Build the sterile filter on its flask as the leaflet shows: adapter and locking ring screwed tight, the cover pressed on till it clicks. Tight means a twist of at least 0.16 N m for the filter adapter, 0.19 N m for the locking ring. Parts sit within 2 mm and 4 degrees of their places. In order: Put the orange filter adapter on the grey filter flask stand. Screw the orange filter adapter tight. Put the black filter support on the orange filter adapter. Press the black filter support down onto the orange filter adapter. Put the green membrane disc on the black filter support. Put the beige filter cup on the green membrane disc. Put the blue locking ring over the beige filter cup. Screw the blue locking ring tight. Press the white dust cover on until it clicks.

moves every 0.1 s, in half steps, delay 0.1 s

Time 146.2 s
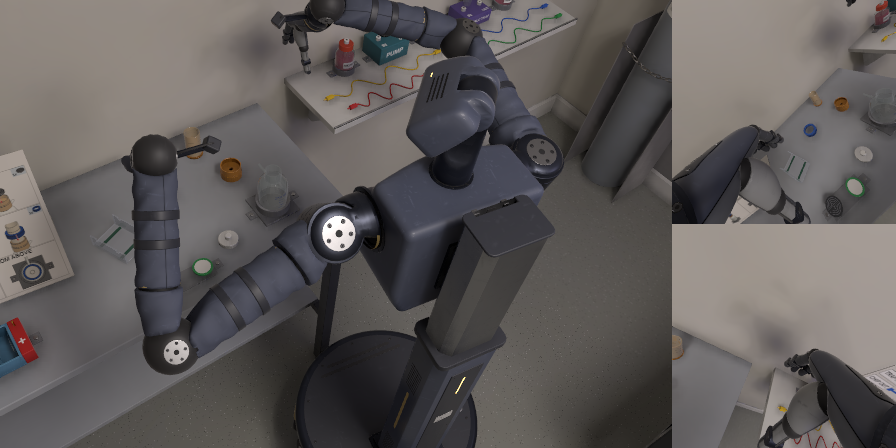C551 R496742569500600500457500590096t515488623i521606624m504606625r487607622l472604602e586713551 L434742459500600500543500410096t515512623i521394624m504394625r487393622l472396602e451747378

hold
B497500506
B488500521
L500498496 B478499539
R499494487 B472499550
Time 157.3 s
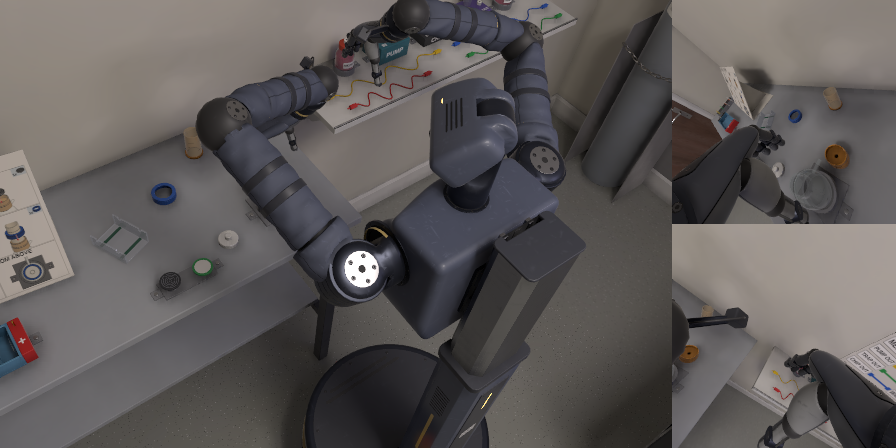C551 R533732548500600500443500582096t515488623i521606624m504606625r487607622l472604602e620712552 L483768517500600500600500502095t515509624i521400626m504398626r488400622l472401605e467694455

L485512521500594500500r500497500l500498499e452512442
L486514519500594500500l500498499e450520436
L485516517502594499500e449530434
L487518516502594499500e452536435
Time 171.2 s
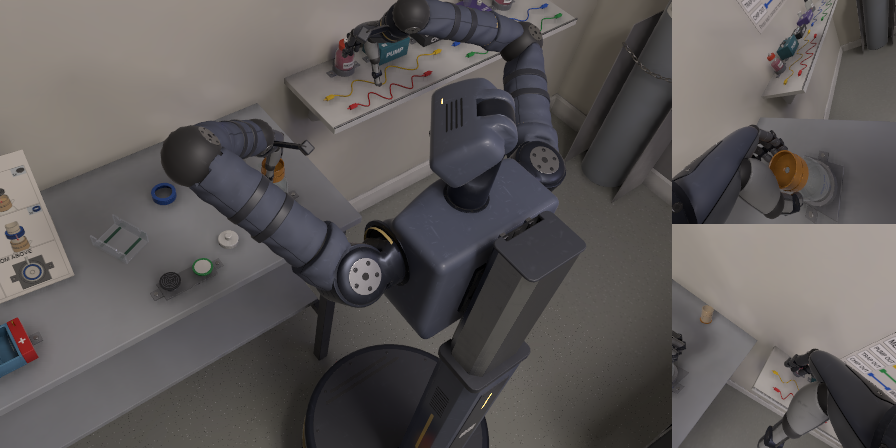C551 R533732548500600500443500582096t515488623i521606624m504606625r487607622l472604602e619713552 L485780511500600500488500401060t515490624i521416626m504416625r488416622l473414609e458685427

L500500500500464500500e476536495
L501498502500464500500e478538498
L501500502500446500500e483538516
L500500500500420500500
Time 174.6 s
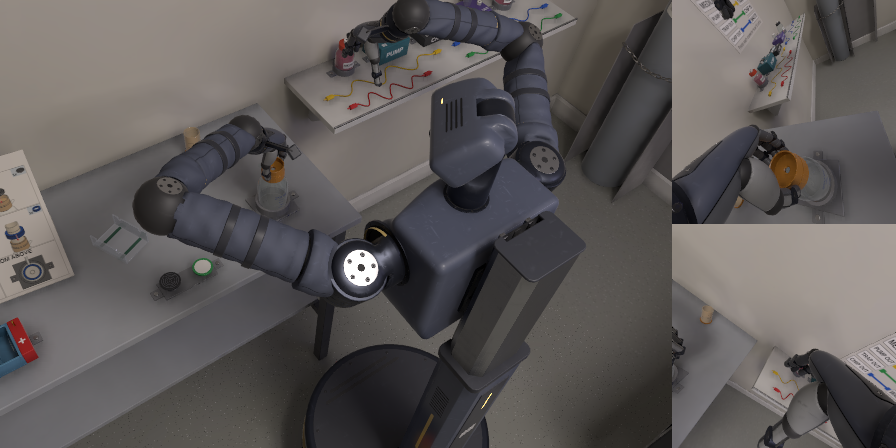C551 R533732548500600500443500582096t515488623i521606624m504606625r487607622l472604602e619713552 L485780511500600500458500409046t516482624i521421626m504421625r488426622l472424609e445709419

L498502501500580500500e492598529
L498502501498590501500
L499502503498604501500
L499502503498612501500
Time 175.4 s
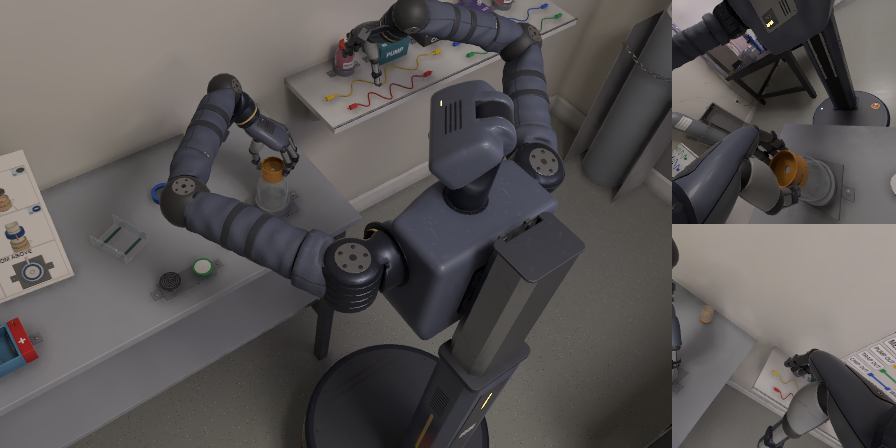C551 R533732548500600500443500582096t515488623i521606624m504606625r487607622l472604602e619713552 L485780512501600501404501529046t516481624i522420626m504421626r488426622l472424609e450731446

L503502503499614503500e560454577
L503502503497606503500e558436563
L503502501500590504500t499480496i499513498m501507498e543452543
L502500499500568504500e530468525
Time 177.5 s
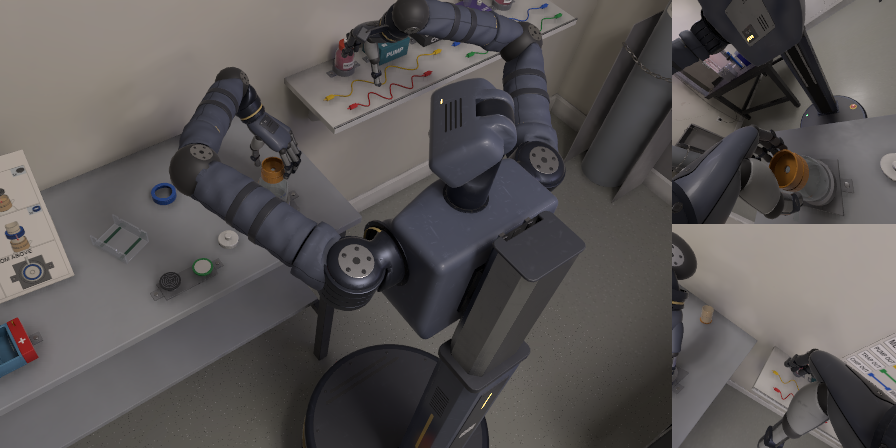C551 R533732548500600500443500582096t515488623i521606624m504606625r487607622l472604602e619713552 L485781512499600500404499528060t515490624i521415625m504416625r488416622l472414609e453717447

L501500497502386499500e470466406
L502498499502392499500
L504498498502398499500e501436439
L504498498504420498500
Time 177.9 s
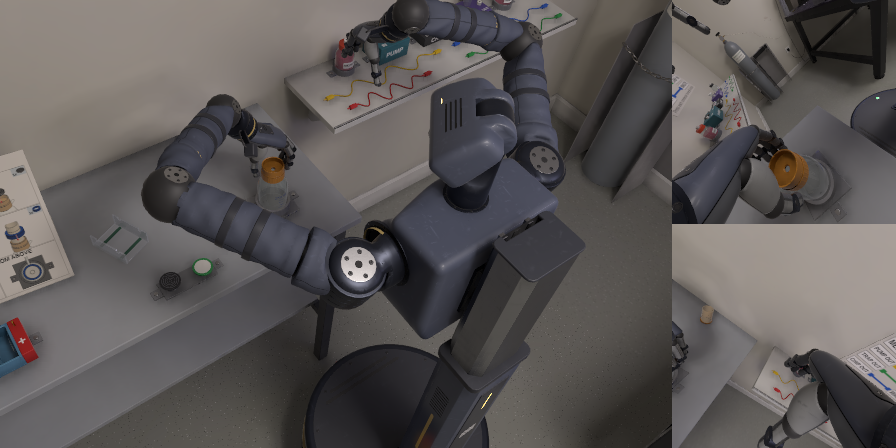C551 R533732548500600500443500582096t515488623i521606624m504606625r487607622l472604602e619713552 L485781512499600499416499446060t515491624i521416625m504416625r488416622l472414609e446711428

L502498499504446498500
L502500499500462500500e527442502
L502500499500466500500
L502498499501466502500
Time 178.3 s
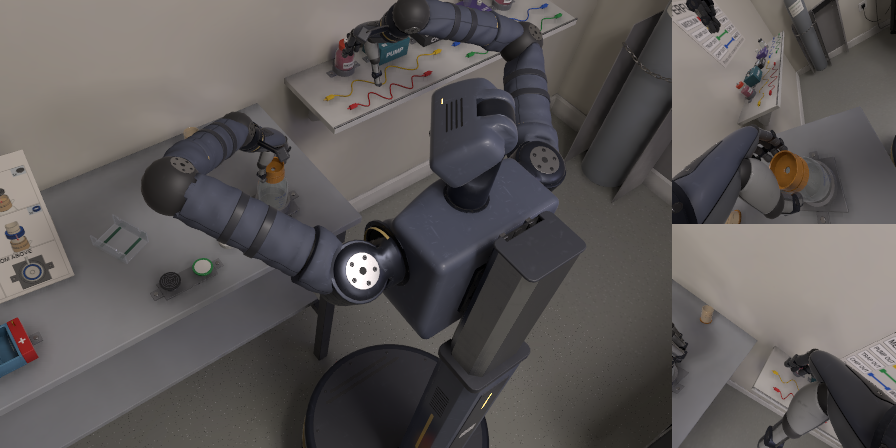C551 R533732548500600500443500582096t515488623i521606624m504606625r487607622l472604602e619713552 L485781512501600500449500414060t515491624i521416625m504416625r488416622l472414609e450697424

L500498500501468502500e535446516
L499500498498468501500e522470511
L501502497500466500500e514484507
L500500500500464500500e508492503
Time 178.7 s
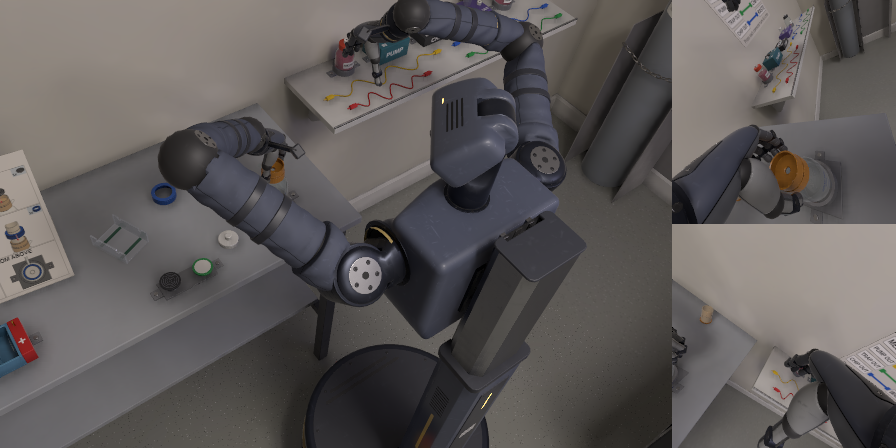C551 R533732548500600500443500582096t515488623i521606624m504606625r487607622l472604602e619713552 L485780511500600500472500404060t515491624i521416625m504416625r488416622l472414609e457686427

L503498501500464500500e496508500
L503498501500462500500e481526495
L500500500500462500500e474536495
L498500501500464500500e475538497
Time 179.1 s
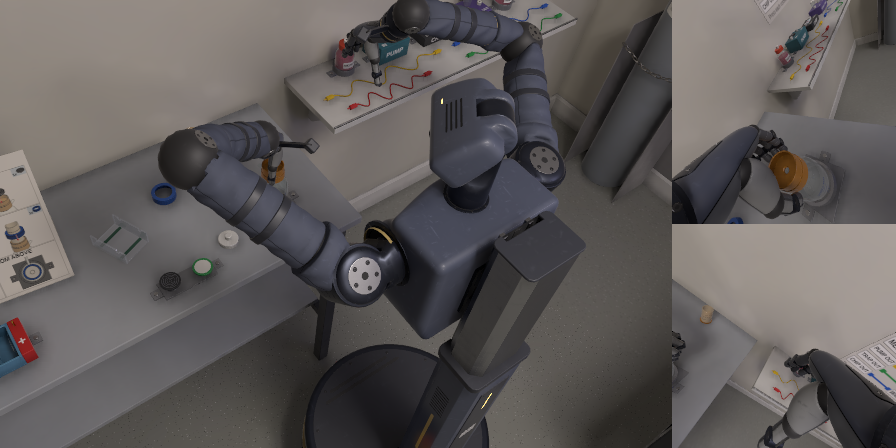C551 R533732548500600500443500582096t515488623i521606624m504606625r487607622l472604602e619713552 L486780511500600500498500400060t515491624i521416625m504416625r488416622l472414609e456688427

L498500501500450500500e483538511
L501500502500424500500
L503500503500404500500
L505500502500394500500e548484591
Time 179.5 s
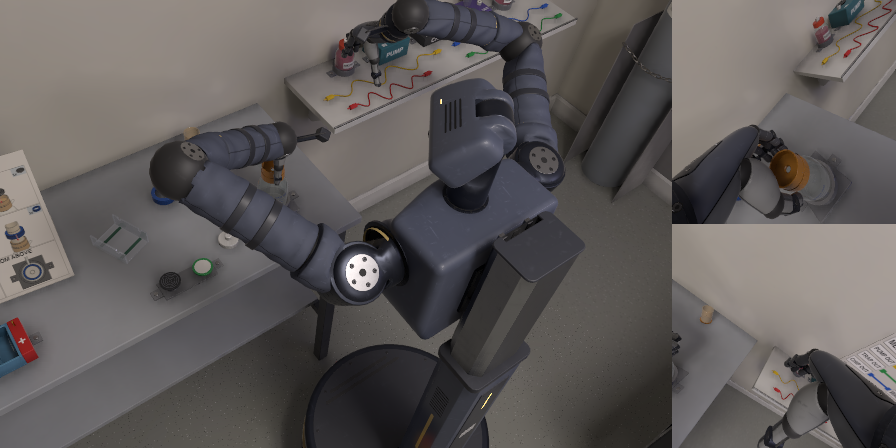C551 R533732548500600500443500582096t515488623i521606624m504606625r487607622l472604602e619713552 L485780511500600500539499408060t515491624i521416625m504416625r488416622l472414609e453695430

L503500503500392500500
L501500502501408502500
L502500499498428501500e541498559
L500500500498452501500
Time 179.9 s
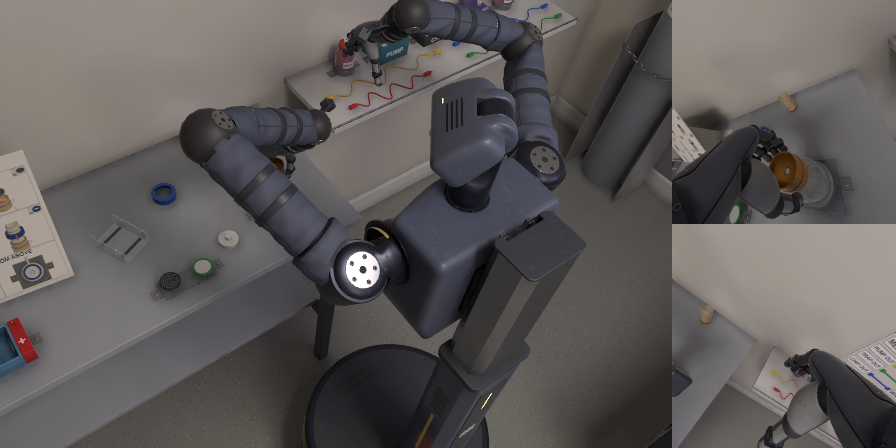C551 R533732548500600500443500582096t515488623i521606624m504606625r487607622l472604602e619713552 L486780512500600501591500459060t515491624i521416625m504416625r488416622l472414609e462693448

L500500500498474501500
L502502499500488500500
hold
hold
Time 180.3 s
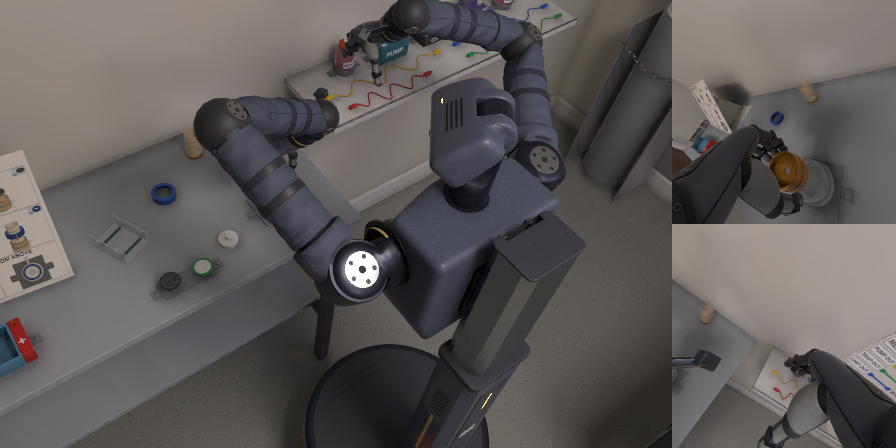C551 R533732548500600500443500582096t515488623i521606624m504606625r487607622l472604602e619713552 L486780512500600501599500483060t515491624i521416625m504416625r488416622l472414609e466693453

L499498498498504501500t500498500i500502500m500502500r500502500l500501500
L500498500498506501500t500489500i500510500m500510500r500510500l500509500
L500500500500508500500t500495500i500502500m500501500r500506500l500506500
L500500500500514500500t500488499i500505500m500502500r500505499l500505499
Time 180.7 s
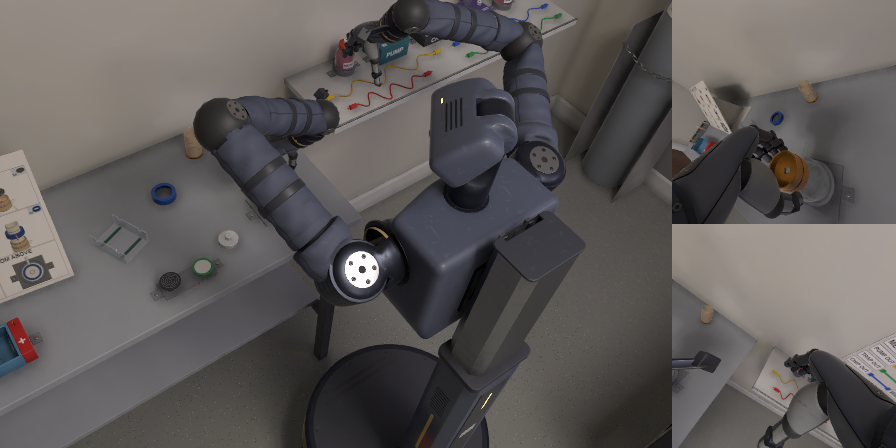C551 R533732548500600500443500582096t515488623i521606624m504606625r487607622l472604602e619713552 L486780512500600500598500481054t515488624i521419625m504419625r488419622l472416610e466693453

L502500499499530498500t501482497i500509499m500503499
L499500498500548500500t501477495i500513498m500507498
L497502497502576499500e462498438
L497502497499600498500t501476494i499516497m500510498r500503500l500504500e440518412
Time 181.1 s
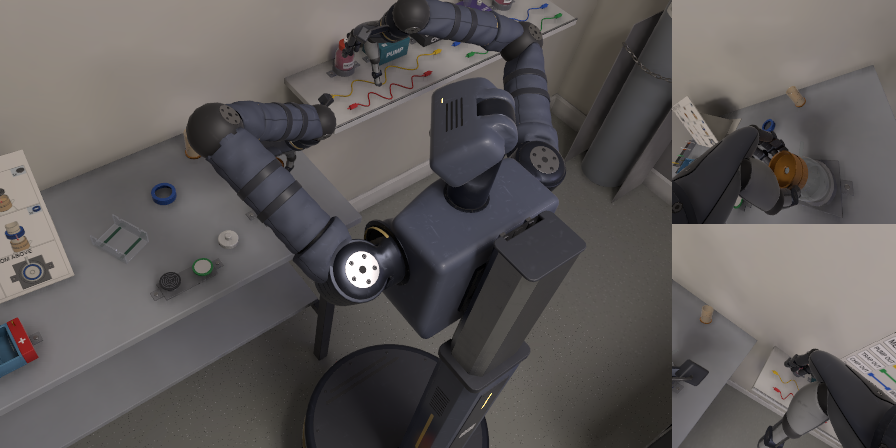C551 R533732548500600500443500582096t515488623i521606624m504606625r487607622l472604602e619713552 L486780512500600500592500460047t516482624i521420625m504420625r488424621l472421609e463693448

L497500497500610500500
L497502497502608499500
L497502499502592499500m501509499
L497502499500574500500
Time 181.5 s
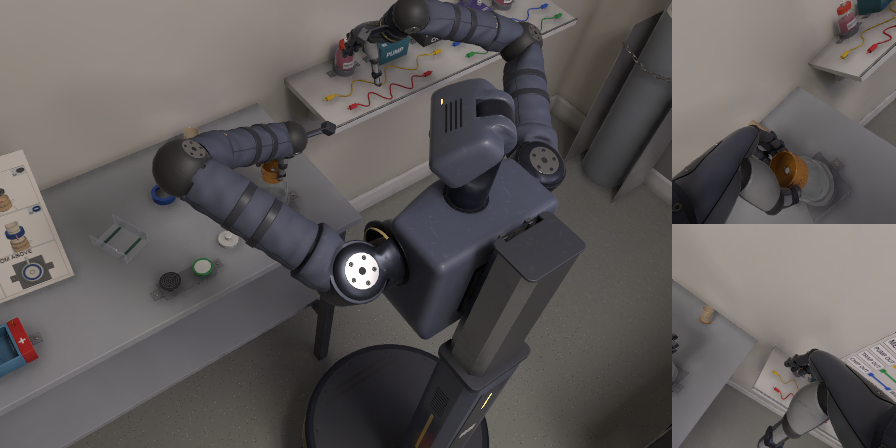C551 R533732548500600500443500582096t515488623i521606624m504606625r487607622l472604602e619713552 L486780512500600500537500407046t517482624i521421625m503421625r488426621l472425609e451698430

L496502500500564500500
L496502500499562498500t499477495
L496502502499560498500e482534483
L496502502502556499500e472568484
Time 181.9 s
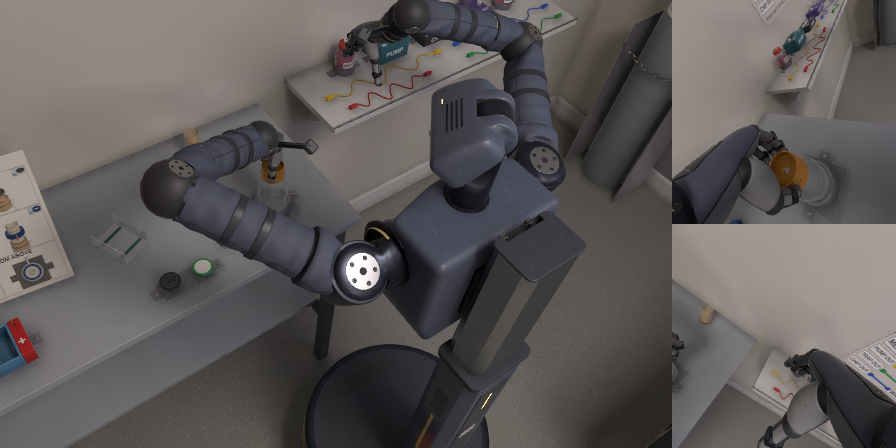C551 R533732548500600500443500582096t515488623i521606624m504606625r487607622l472604602e619713552 L486780511500600500486500401046t517481624i521421625m504421625r488426621l472425609e449699422

L496502502502556499500t498475494i500515498e471586488
L496502502499558498500e478590498
L496502502497570499500e485600517
L494502502500582500500
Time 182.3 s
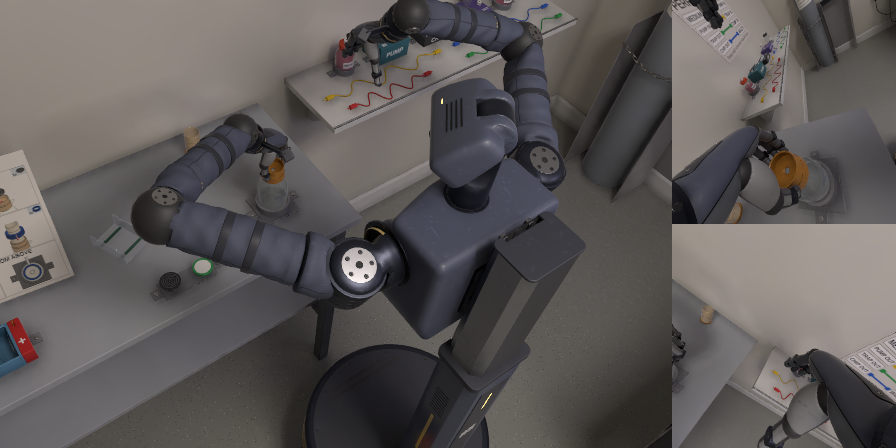C551 R533732548500600500443500582096t515488623i521606624m504606625r487607622l472604602e619713552 L485780511500600500447500415046t516482624i522421625m504421625r488426621l472425609e443715420

L494504502499594498500
L497504503498606501500
L498504505498614501500
L498504505497616499500e542516604
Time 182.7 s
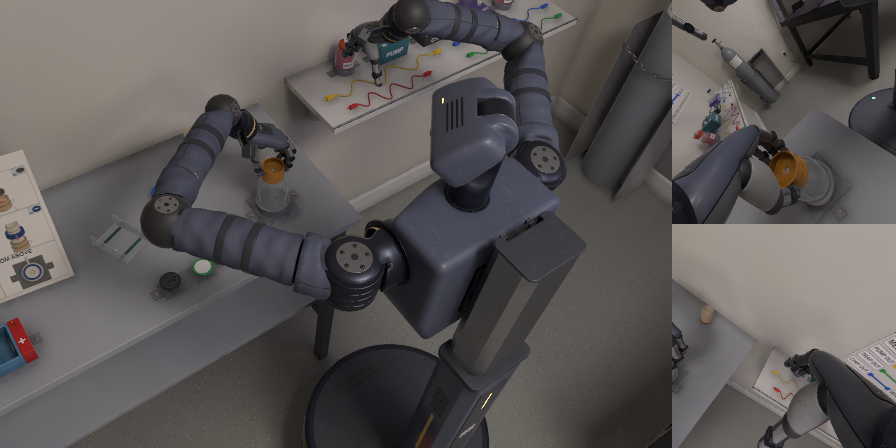C551 R533732548500600500443500582096t515488623i521606624m504606625r487607622l472604602e619712552 L485781511499600500405499469046t515481624i522421625m504421625r488427621l472425609e444728431

L500502504497616499500
L500502504498616501500e557498596
L502502506498608501500e556486583
L504502505499592503500e549460562
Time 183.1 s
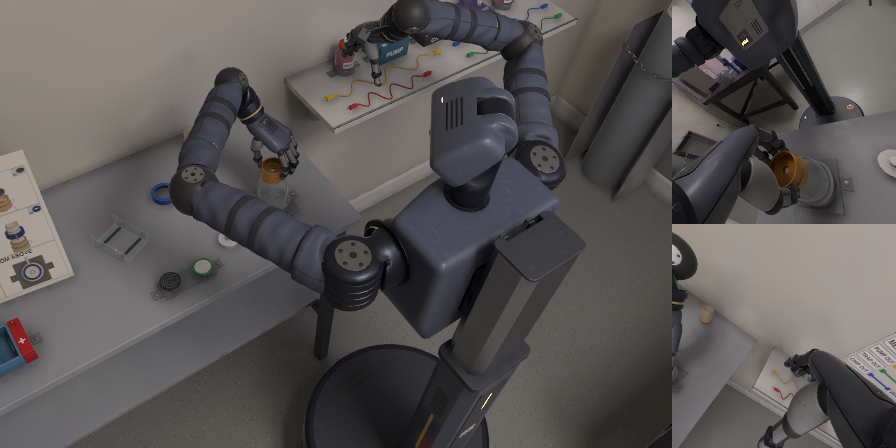C551 R533732548500600500443500582096t515488623i521606624m504606625r487607622l472604602e619713552 L485781512501600501415500552045t515481624i522421625m504420625r488427621l472425609e454730451

L503502503501578502500e542444545
L503502501498566501500e537456537
L501502502498550501500
L501502502500532500500
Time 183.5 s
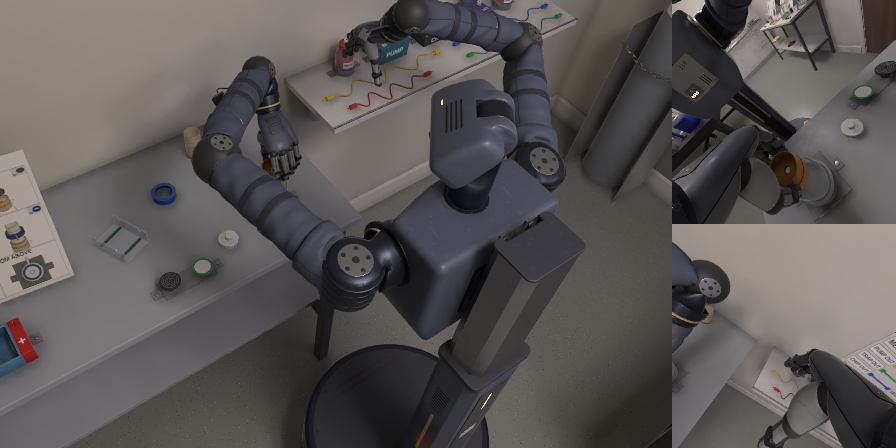C551 R533732548500600500443500582096t515488623i521606624m504606625r487607622l472604602e619713552 L485781512500600500459500591045t518482624i521421625m504422625r488427621l472425609e463722462

L500502500501520502500t494477494i500517497
L498502501501516502500
L498500501500498500500t490477494
hold
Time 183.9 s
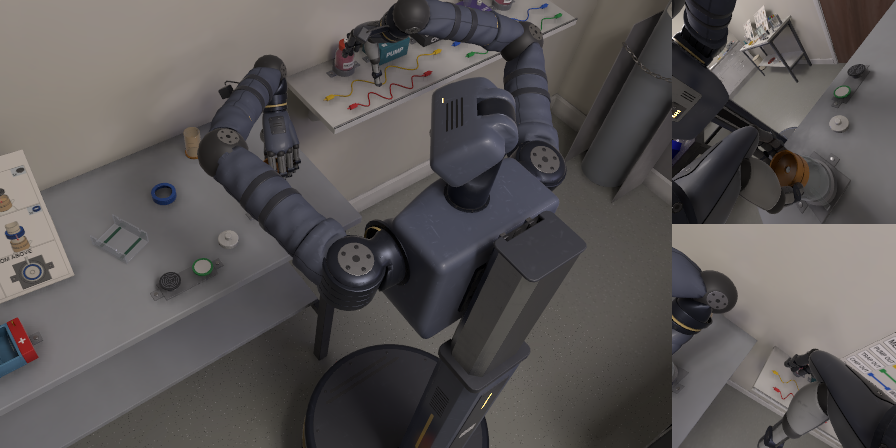C551 R533732548500600500443500582096t515488623i521606624m504606625r487607622l472604602e619713552 L485781513500600500475500597044t521481624i520420625m503422625r488427621l472425609e464721464

hold
Lt490477494
hold
Lt494483496i501513498m502506498
L500502500t497494499i500504500m501502500
Lt500501500i500499500m500499500r500499500l500499500e503490503
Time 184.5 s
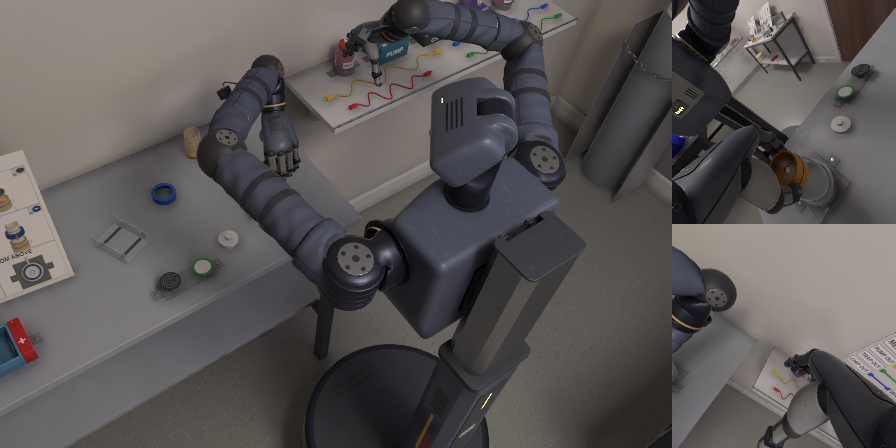C551 R533732548500600500443500582096t515488623i521606624m504606625r487607622l472604602e619713552 L485781513500600500470500596045t519481624i520420625m503421625r488427621l472425609e464721463

Lt500502500i500498500m500498500r500497500l500497500e506482504
L500496500t499503500i500497500m500497500r500496500l500496500
L500482500t499504500i500496500m500496500r500495500l500495500
L499466498500500500500t497515500i500489500m500489500r500486500l501487500e501480497
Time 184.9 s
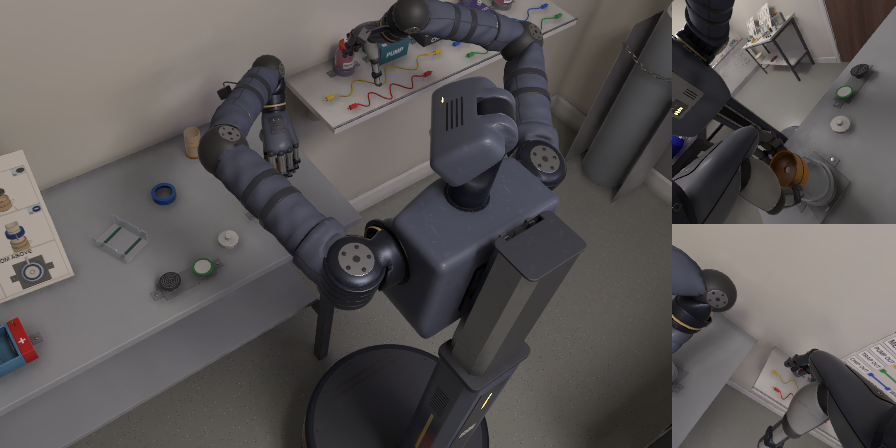C551 R533732548500600500443500582096t515488623i521606624m504606625r487607622l472604602e619712552 L485781513500600500471500596050t520483624i520418625m503419625r488424621l472423609e465719464

L489450485500496500500t497521500i501482500m500482500r500482500l501483498e491468484
L474446469500492500500t497519500i501486500m501484500r500483500l501484496e477466464
L450468442500488500500t498511500r500488500l500490496e455478438
L429496417500484500500r500493500l499494497e438492411
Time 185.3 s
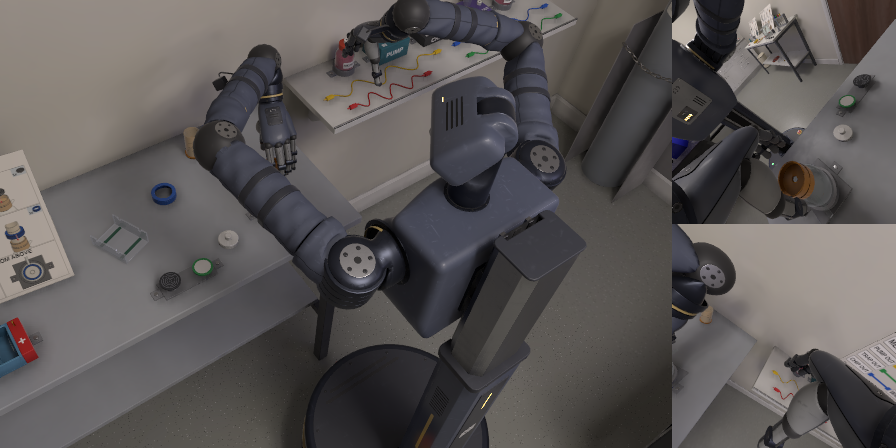C551 R533732548500600500443500582096t515488623i521606624m504606625r487607622l472604602e619712552 L483771510500600500469500595086t517503625i521400626m503403626r488406621l473405607e462713460

L420518405500480500500t499501500e436504401
L420528405500476500500e443512398
L423534408497474499500e453520400
L424538410497472499500e462522401
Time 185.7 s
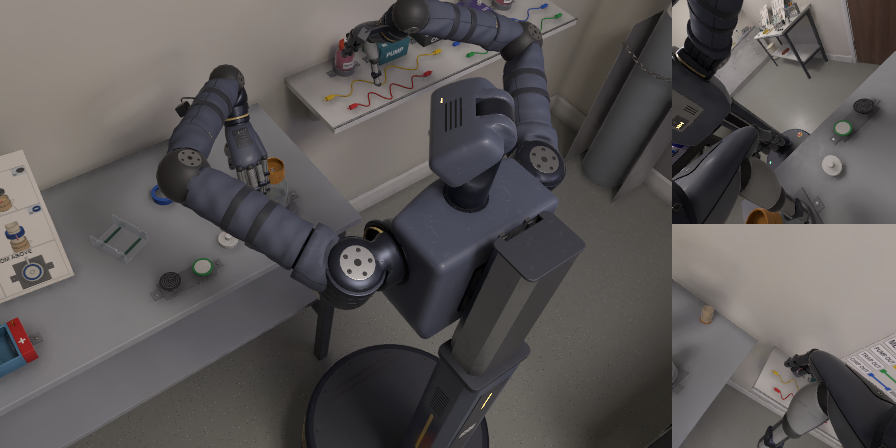C551 R533732548500600500443500582096t515488623i521606624m504606625r487607622l472604602e619713552 L466773490500600501455499589092t515507625i521400626m504400626r487400621l473402606e449713439

L425540412498472501500e469526404
L425542412500472500500e477524408
L428546413500476500500e485524415
L431546416498478501500e491522426
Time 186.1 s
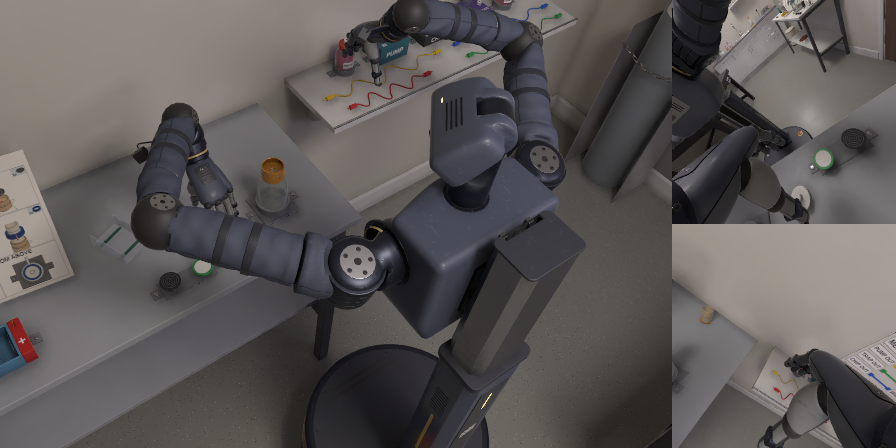C551 R533732548500600500443500582096t515488623i521606624m504606625r487607622l472604602e619713552 L450782471500600500437500578092t515507625i521400626m504400626r487400621l473402606e442718417

L440542427498484501500
L450538441500490500500
L461534453500494500500
L471528466
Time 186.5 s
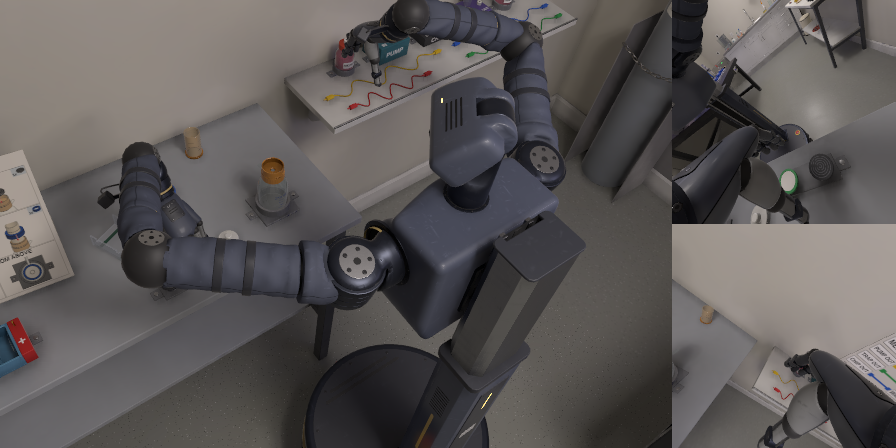C551 R533732548500600500443500582096t515488623i521606624m504606625r487607622l472604602e619713552 L437792455501600500428500570092t515507625i521400626m504400626r487400621l473402605e441723403

L481520480499502503500
L490516487
L497512493500504500500
L499506498
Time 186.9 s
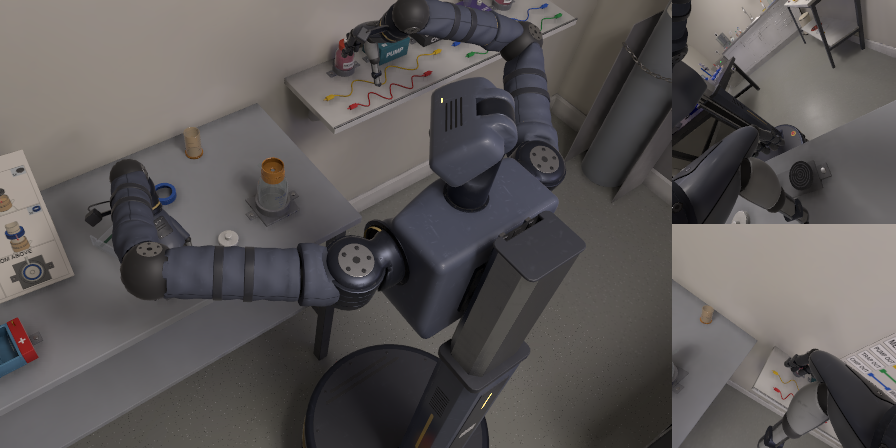C551 R533732548500600500443500582096t515488623i521606624m504606625r487607622l472604602e619713552 L432797449500600500428500569092t515507625i521400626m504400626r487400621l472402605e441725400

L498502501
hold
hold
L500510500t500497500i500504500m500504500r500505500l500504502
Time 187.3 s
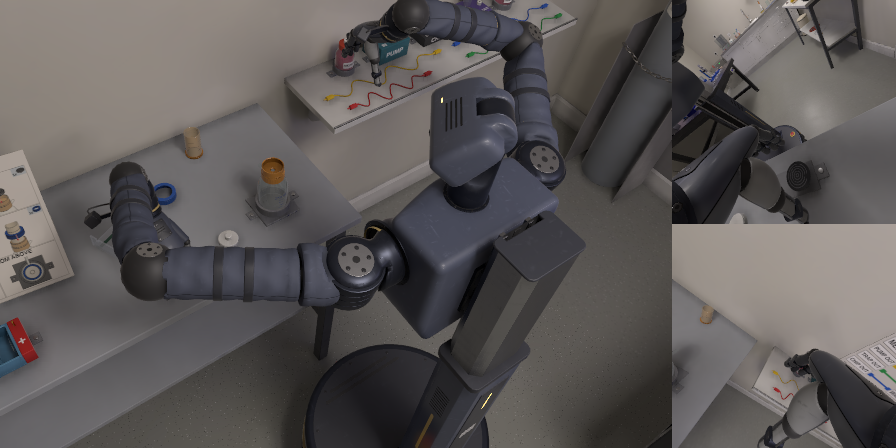C551 R533732548500600500443500582096t515488623i521606624m504606625r487607622l472604602e619713552 L432798449500600500429500570092t515507625i521400626m504400626r487400621l472401605e441726400

L500520500t500489500i500511500m500511500r500512500l500511504
L500528500i500511500m500511500r500512500l500511504
L499532498t500490500i500510500m500512500r500512500l500510502
L499530498t500490500i500510500m500512500r500512500l500513500
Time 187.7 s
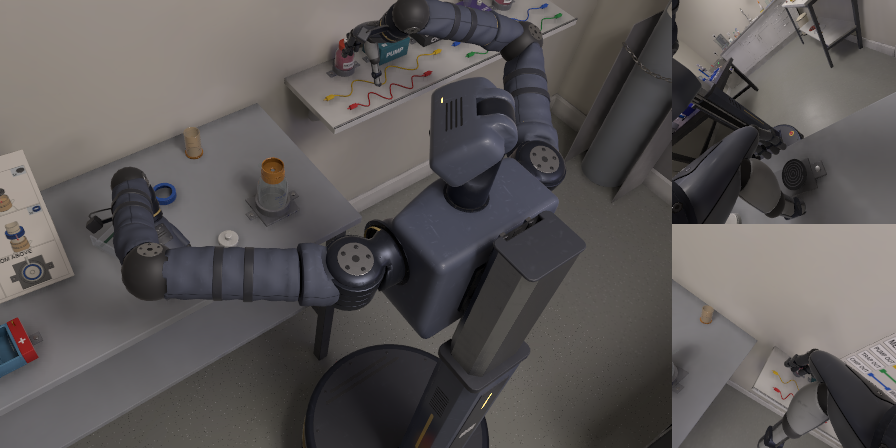C551 R533732548500600500443500582096t515488623i521606624m504606625r487607622l472604602e619713552 L431802449500600500429500570072t515497625i521410626m504410626r488411621l472412609e441727401

L500526500t500490500i500511500m500512500r500512500l500511500e500502506
L501516502t500491500i500510500m500512500r500512500l500511500
L501508502t500491500i500512500m500512500r500510500l500505500
Lt500491500i500506500m500506500r500505500l500504500
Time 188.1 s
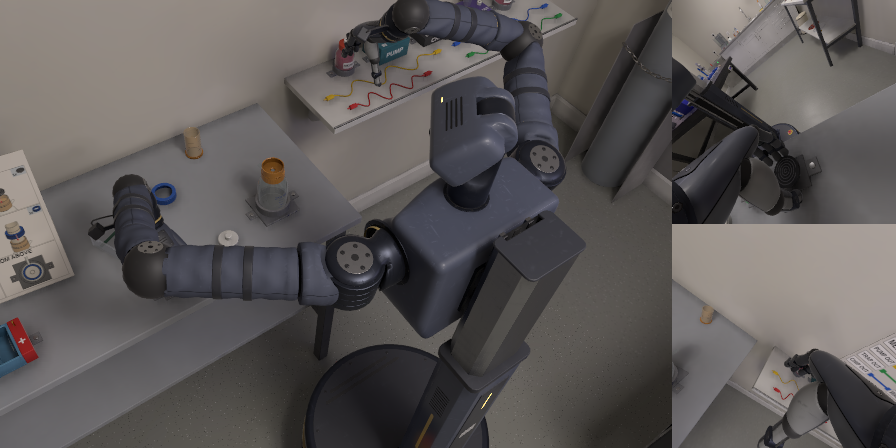C551 R533732548500600500443500582096t515488623i521606624m504606625r487607622l472604602e619712552 L431807449500600500429500570048t515486625i521423626m504424626r488425622l472426609e441728403

Lt500490499i500501499m500499499r500504500l500502500
Lt500499499i500503499m500502499r500503500l500503500
Lt500496499i500506499m500504499
L500498500t500494499i500509499m500507499
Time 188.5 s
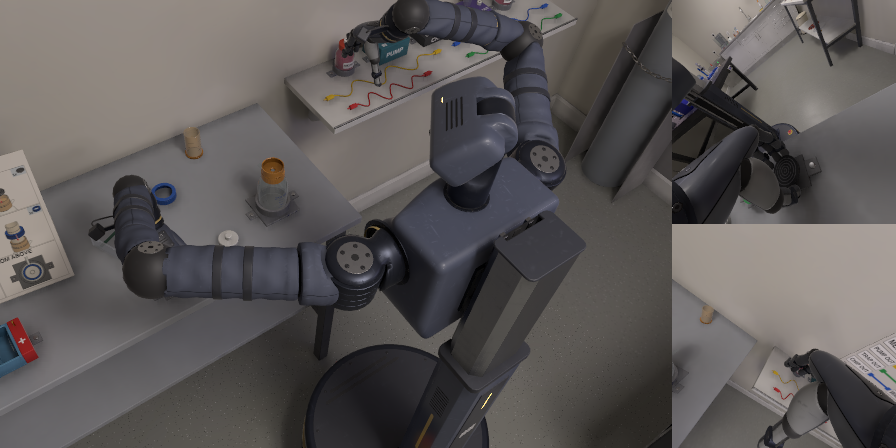C551 R533732548500600500443500582096t515488623i521606624m504606625r487607622l472604602e619712552 L431808449500600500429500570042t515482625i521425625m504425625r488431621l472429609e441729403

L500492500t501492499m500505499
L500484500t501489499i500509499m500507499r500503500l500503500
L500472500t501489498
L504462505
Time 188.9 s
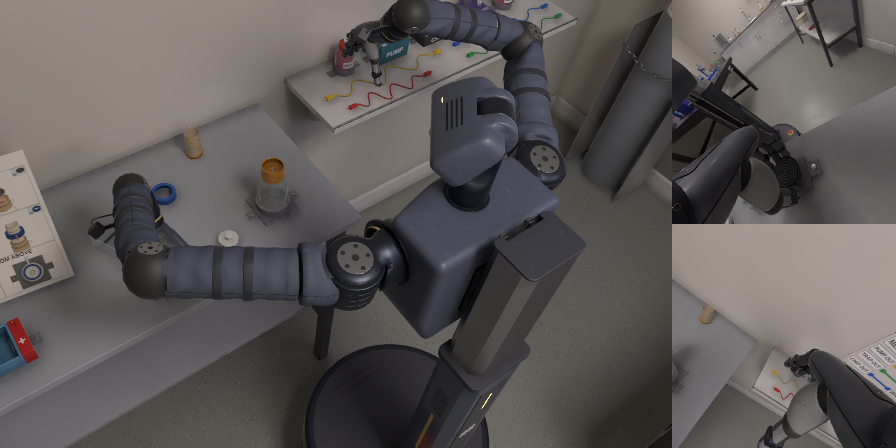C551 R533732548500600500443500582096t515488623i521606624m504606625r487607622l472604602e619712552 L432805449500600500429500570040t515482625i521427626m504427626r488433621l472431609e441728402

L521452526t501489498i499508499m500506499r500499500l500498500
L541446548t500494499r500496500l500496500
L555446566t499504502i500496501m500498501e501474540
L539466547t499505502
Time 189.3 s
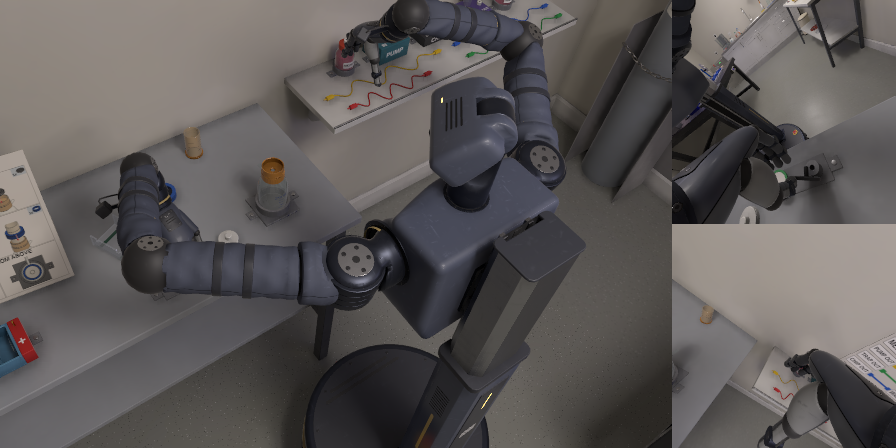C551 R533732548500600500443500582096t515488623i521606624m504606625r487607622l472604602e619712552 L437795456500600500429500570019t516469622i521437624m504434624r488432621l472430609e441725404

L516488517
hold
hold
hold
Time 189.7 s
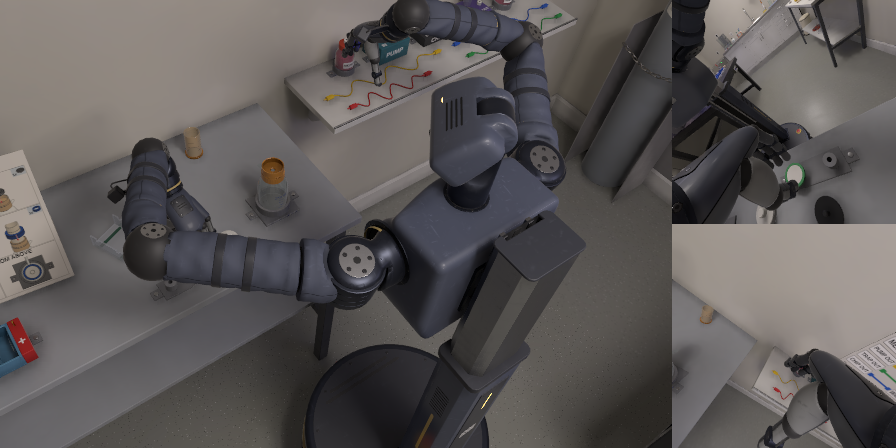C551 R533732548500600500443500582096t515488623i521606624m504606625r487607622l472604602e619713552 L441792460500600500429500570028t515475624i521431626m504431626r488431621l472429609e441723408

hold
Lt500501500i500499500
Lt499506501i499492501m500505497r500502499
Lt500515502i498483502m501518483r501516490l502509497
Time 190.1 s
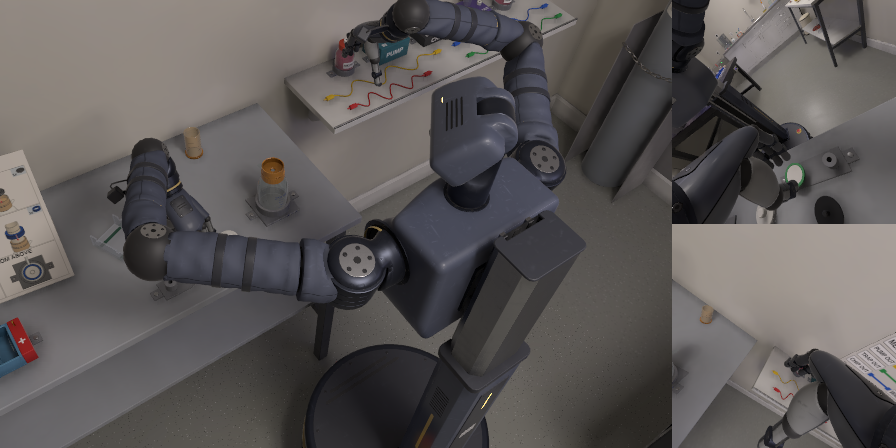C551 R533732548500600500443500582096t515488623i521606624m504606625r487607622l472604602e619713552 L441792460500600500429500570029t515475624i521431626m504431626r488431621l472429609e441723408

Lt500527501i495471500m502525464r502526473l505525486
Lt501530498i495472497m502519455r502526455l507531467
Li496483497m501506470r502513458l505522455
Lt500513497i498491497m501501487r501504475l502508466
